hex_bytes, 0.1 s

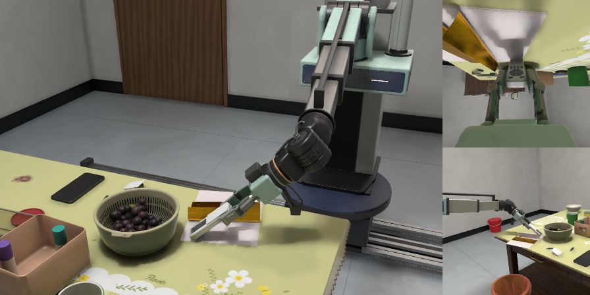R 2 569 892, -75 66 2, -3 0 -100, 39. Camera 637, -1 42 91, 100 2 0

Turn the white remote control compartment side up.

85680280E80292F7FD9FF
